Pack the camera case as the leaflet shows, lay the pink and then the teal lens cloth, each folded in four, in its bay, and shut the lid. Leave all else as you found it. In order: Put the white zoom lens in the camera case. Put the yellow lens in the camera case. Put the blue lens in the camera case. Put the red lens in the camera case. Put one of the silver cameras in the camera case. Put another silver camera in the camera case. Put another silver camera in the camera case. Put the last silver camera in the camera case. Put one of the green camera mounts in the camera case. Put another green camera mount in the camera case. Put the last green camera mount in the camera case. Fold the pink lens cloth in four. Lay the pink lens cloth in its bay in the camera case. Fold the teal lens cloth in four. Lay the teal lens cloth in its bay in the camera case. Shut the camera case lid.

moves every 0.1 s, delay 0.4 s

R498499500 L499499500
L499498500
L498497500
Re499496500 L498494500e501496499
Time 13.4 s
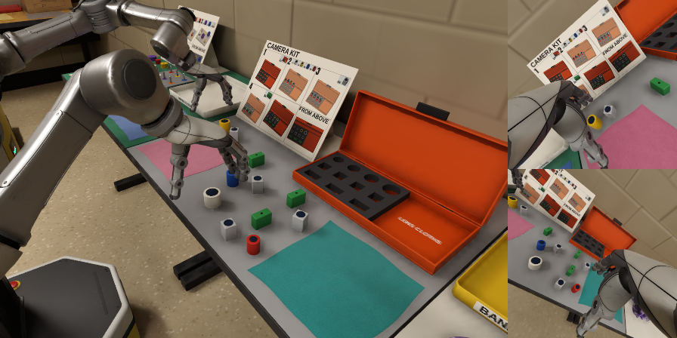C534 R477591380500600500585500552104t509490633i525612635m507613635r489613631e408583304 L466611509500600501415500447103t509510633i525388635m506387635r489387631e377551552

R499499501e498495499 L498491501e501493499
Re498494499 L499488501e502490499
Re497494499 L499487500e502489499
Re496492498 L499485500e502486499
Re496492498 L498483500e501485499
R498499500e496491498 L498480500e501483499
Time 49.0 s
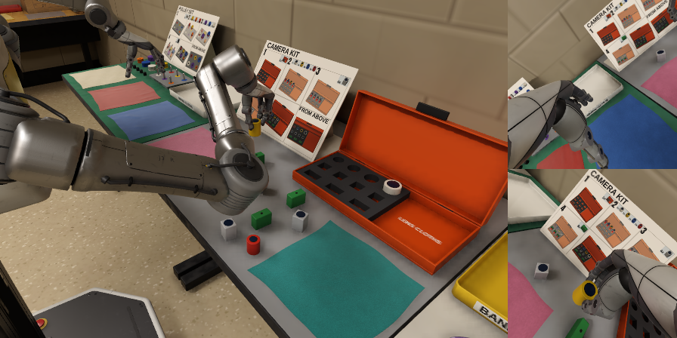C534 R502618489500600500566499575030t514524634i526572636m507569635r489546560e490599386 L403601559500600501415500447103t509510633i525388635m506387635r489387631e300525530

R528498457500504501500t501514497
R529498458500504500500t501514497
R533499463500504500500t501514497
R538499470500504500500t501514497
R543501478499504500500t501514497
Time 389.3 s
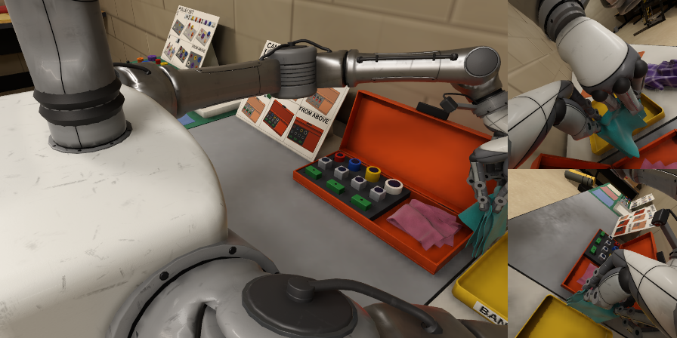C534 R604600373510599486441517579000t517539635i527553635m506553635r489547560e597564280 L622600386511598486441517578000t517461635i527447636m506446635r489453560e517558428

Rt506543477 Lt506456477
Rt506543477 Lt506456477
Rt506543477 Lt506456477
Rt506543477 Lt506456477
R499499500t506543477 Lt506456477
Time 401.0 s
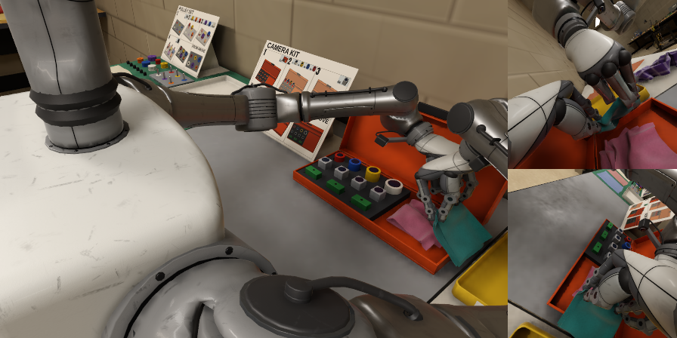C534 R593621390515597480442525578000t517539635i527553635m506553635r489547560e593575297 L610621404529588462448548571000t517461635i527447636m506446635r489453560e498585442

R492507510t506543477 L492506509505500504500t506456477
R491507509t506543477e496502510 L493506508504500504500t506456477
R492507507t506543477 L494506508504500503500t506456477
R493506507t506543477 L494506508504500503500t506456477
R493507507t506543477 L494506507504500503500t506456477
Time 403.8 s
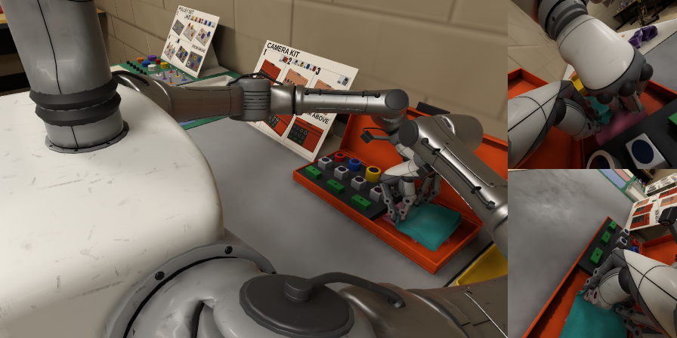C534 R582635406515597480442525578000t517539635i527553635m506553635r489547560e587582311 L599635419512598484442520579000t517461635i527447636m506446635r489453560e495580447

Rt506543477 Lt506456477
Rt506543477 Lt506456477
Rt506543477 Lt506456477
Rt506543477 Lt506456477
R499498499500501500500t506543477 L499498499t506456477
R498498499500502500500t506543477 L498497498500501500500t506456477
R496497499500502500500t506543477 L497497498500502500500t506456477
R495498499500502500500t506543477 L496497498500503500500t506456477
R496498500500503500500t506543477 L496496497t506456477
R496498500500503500500t506543477 L496496497500502499500t506456477
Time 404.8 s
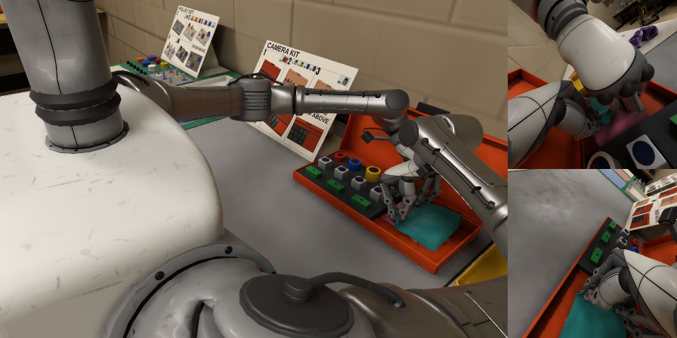C534 R582635406515597480443525578000t517539635i527553635m506553635r489547560e587582311 L600635419512598484442520579000t517461635i527447635m506446635r489453560e495580447

R495498499500503500500t506543477 L496498497500503499500t506456477
R495501498t506543477 L496500497500503500500t506456477
R495502498500502500500t506543477 L496501497t506456477
R496502498t506543477 L497501498501501500500t506456477
R496502498500502500500t506543477 L497501498501502500500t506456477
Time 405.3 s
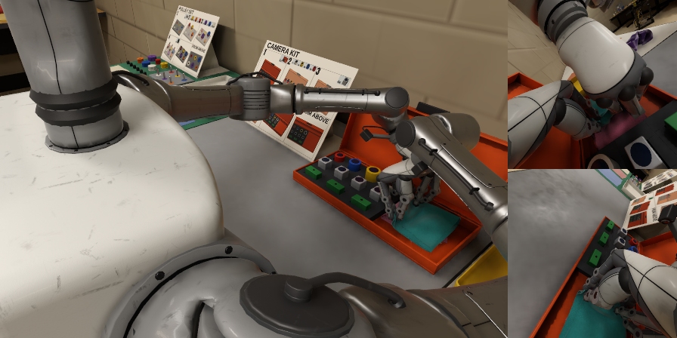C534 R580634406514597479446525580000t517539635i527553635m506553635r489547560e587582311 L598633418512598484445520581000t517461635i527447635m506446635r489453560e495580447

R497501498t506543477 L497500498t506456477
R498500498500501500500t506543477 L497500498t506456477
Rt506543477 L498499499t506456477
Rt506543477 Lt506456477
Rt506543477 Lt506456477
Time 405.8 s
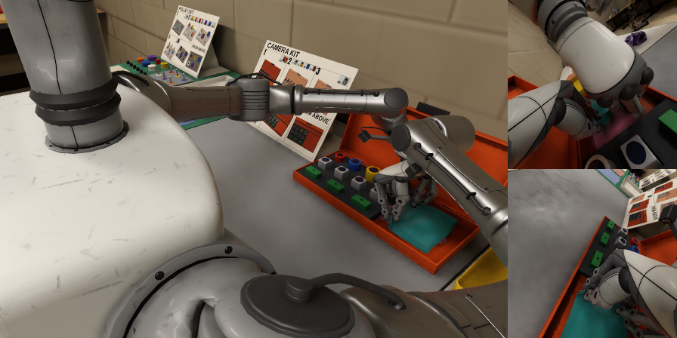C534 R578635405513597478449525582000t517539635i527553635m506553635r489547560e587583310 L597634417511598484448519583000t517461635i527447635m506446635r489453560e495581447

Rt506543477 Lt506456477
Rt506543477 Lt506456477
Rt506543477 Lt506456477
Rt506543477 Lt506456478
R499498499t505536482i494485492m499487491r500499501 L499498499t505463482i494515492m499514491r500501501
R499496499t501514493i498501498m501503497r500498505 L499497499t501485493i498499498m500498497r500502505
R499495499t498492499i499517500m500517500r500496508 L499496499t498507499i499482501m501484500r501504508
R500495500t498486500i500520501m499520501r500497508 L499496499t498514500i499481501m500482501r501502508
Rt497482502i499519500m499519502r500499506 Lt497518501i499481500m500482502r500501506
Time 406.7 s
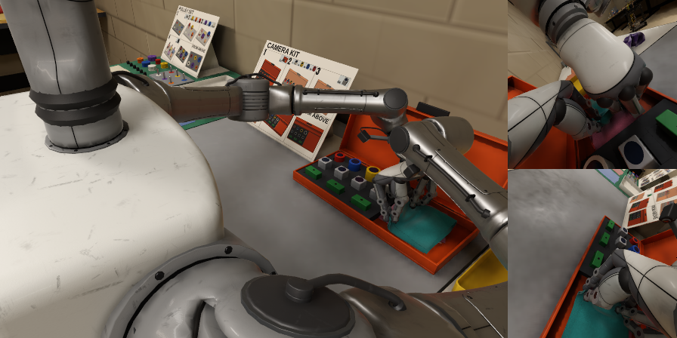C534 R578636405513597478450525583000t517539635i527553636m506553635r489547561e587583310 L596634417511598484448519583000t517461635i527447635m506445635r489453561e494581447

Rt498491501i499508500m500507501 Lt498509500i499492499m500493500
Rt500498500i499501499 Lt500502500i499498500m500499500
Ri500498500m500498500 Lm500502500
Li500501500
R499499499m500499500
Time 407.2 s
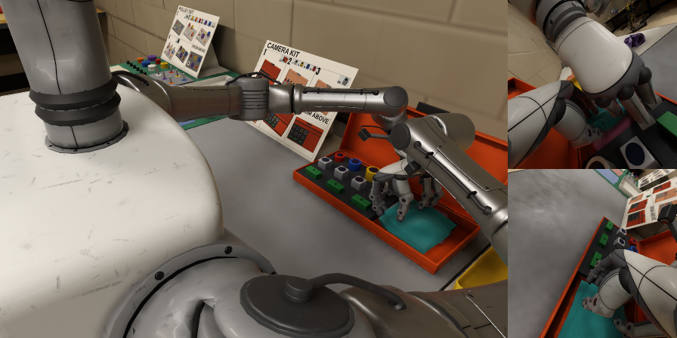C534 R578634405513597478450525583034t515527634i526576636m506576635r489543571e587582310 L596633417511598484448519583033t515474634i526425636m507424636r489457571e494580447

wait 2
R499497499501500501500 L499497499
R499495499 L499494499501500501500
R498493499502500501500 L499492500
R498491500503500501500 L499491500502500501500
R498491500503500502500 L499490500502500501500
R499491499502500502500 L499490500502500501500
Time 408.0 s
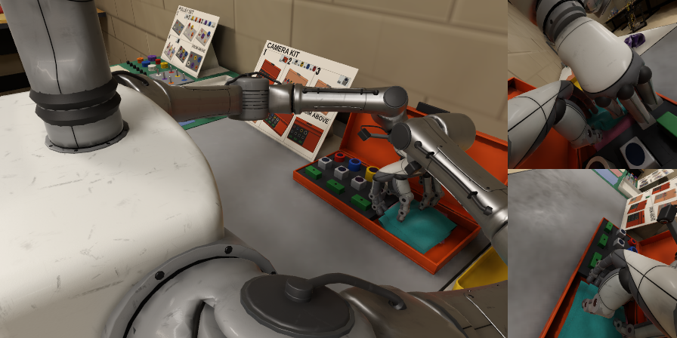C534 R578634405512597479450524583032t515526634i525575635m507575635r489543571e587583310 L596633417511598484448519583032t515474634i526425635m507425636r489457571e494580447

R499493499502500501500 L499493500502500501500
R500495500 L499495500
R500497500501500501500 L499497499
hold
hold
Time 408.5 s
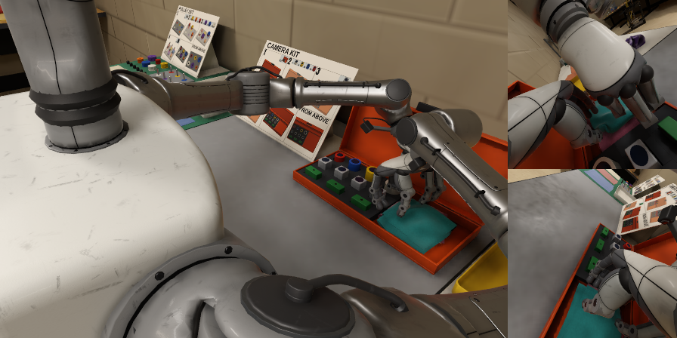C534 R577630406510598483449520584032t515526634i525575635m507575635r489543571e588582308 L596629418509599487448515584032t515474634i526425635m507425636r489457571e495577448

R499495497501501500500t500498500i500502500m500502500 L499496499t500502500i500498500m500498500
R498489494501502500500t499495500i500505500m500505500 L498492500501500501500t499505500i500495500m500495500
R498481489502503501500t499492500i500509500m500509500 L497488501t499508500i500492500m500492500
R498475484503504502500t498490500i500510500m500510500 L496484502502499501500t498510500i500490500m500490500e501489502
R499469477504507502500t498489500i500511500m500511500 L495480503502498501500t498510500i500490500m500489500e500486504
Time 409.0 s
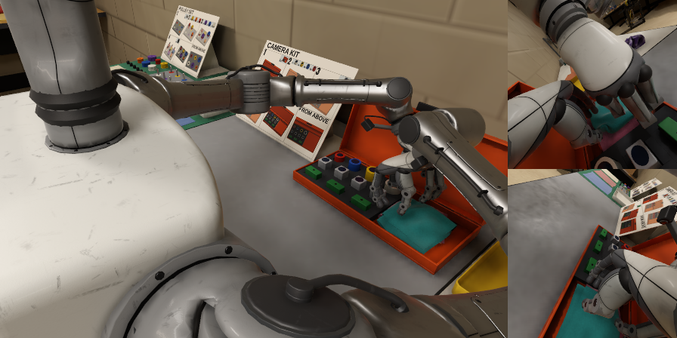C534 R577628406509598484449518584033t515526634i525575636m507575636r489543571e588582307 L596628418508599488448515584033t515474634i526425635m507425636r489457571e495576448

R499466471505510502500t498489500i500510500m500510500 L495476503502499501500t498511500i500489500m500489500e499483504
R499471463505513502500t498489500i500511500m500511500 L494473503503499501500t498511500i500489500m500489500e499483504
R500479457504515502500t498490500i500510500m500511500 L493469503503498501500t498511500i500489500m500490500
R501485455504517502500t498490500i500511500m500511500 L493467505504498501500t498510500i500490500m500490500
R502488456504518502500t498490500i500510500m500510500 L494465507504498500500t498510499i500490500m500490500
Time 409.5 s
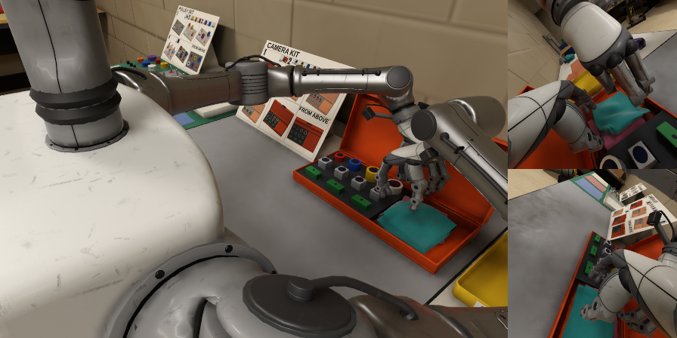C534 R576617398506599489457512589060t512513634i525589636m507589636r489543571e591580299 L595621419507599491446511584059t512486634i526412635m507411636r489457571e494571450

R502490457503518502500t498490499i500510500m500510500 L495464508505498498500t498510499i500490500m500489500
R501491458503517501500t499492499i500505500m500508500 L495464510505499497500t499508499i500495500m500491500
R502493461502517500500i500504500 L494465510505499497500i500496499e495479505
R504495465501518500500 L495467511505499497500e496480503
R506498470500518501500 L498468513506498496500e496482502
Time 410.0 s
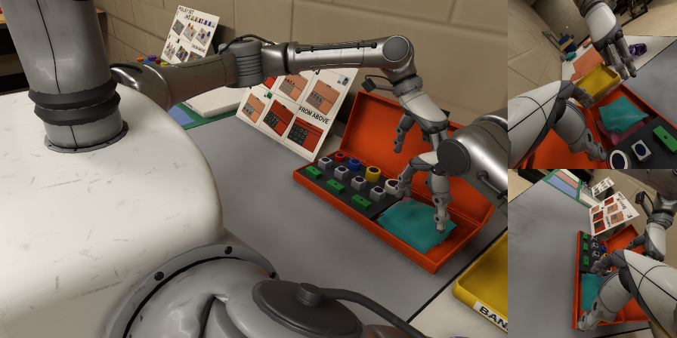C534 R577607377501600497484503599095t510496634i526607636m507606636r489543571e594580273 L592604423507600498444506582094t510504634i526393636m507394636r489457571e491561454

R507498473500518501500 L502469515506498494500e499483501
R507499473500518500500 L506473517507499493500
R507499472499518500500 L508477518507499492500
R506500473499517500500 L510481516507499492500
R506500475499516500500 L509485514506499492500
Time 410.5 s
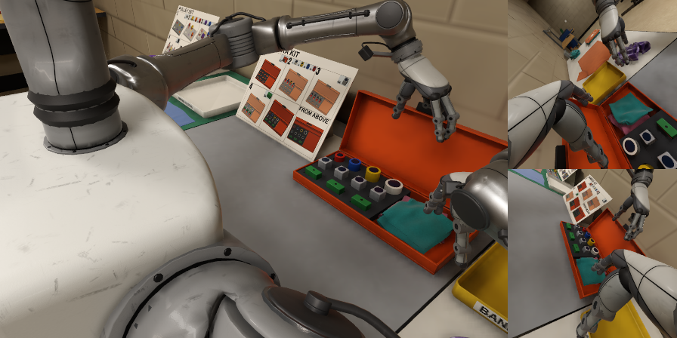C534 R579605359500600501517499599104t509490633i526611635m507613636r489543571e591580251 L591587429513599508441501581103t509510633i526387635m507387636r489457571e487551457

R505500480499513499500e494505488 L508489511504500493500
R504499485500510499500e486555512 L506490509503500495500
R503498490500507499500e480583532 L504493506503500497500
R502501491499506501500e479575538 L502495504502499498500
R501501495e487541526 L500497502501500498500
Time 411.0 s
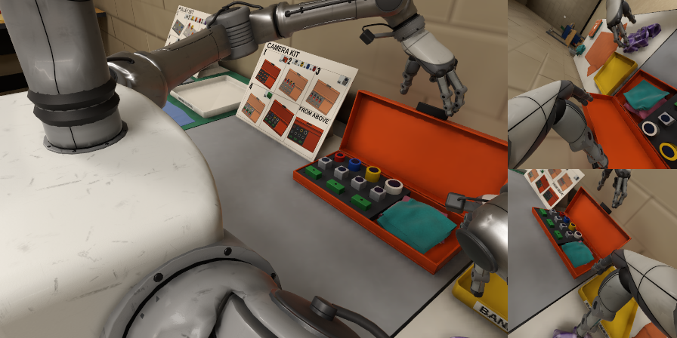C534 R584604345500600501546499589104t509490633i526611635m507613636r489543571e587578238 L596576438526595519440500580103t509510633i526387635m507387636r489457571e486546457

hold
hold
hold
hold
hold
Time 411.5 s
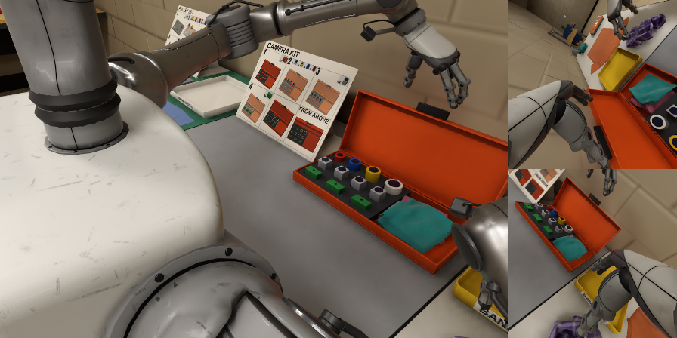C534 R585605341500600501555499583104t509490633i526611635m507613636r489543571e578607247 L599574441531593522440500580103t509510633i526387635m507387636r489457571e486545457

R498499501
hold
R499499501
hold
hold
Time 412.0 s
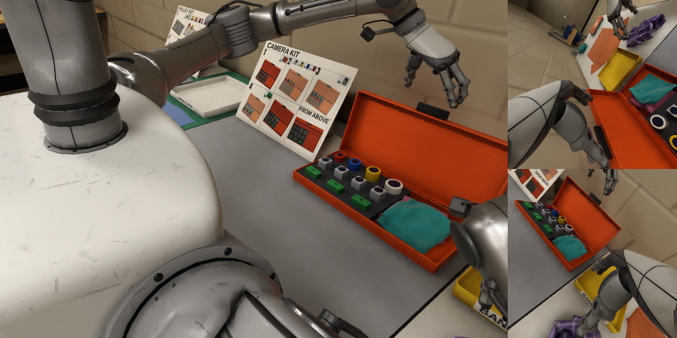C534 R585605341500600500555499583104t509490633i526611635m507613636r489543571e578607248 L599574441531592522440500580103t509510633i526387635m507387636r489457571e486545457

hold
Li499500500m500501500
Li497500500m499519498
Li494500500m498548484
Li493501500m499559458
Li494501500m501540451
Lm501515465
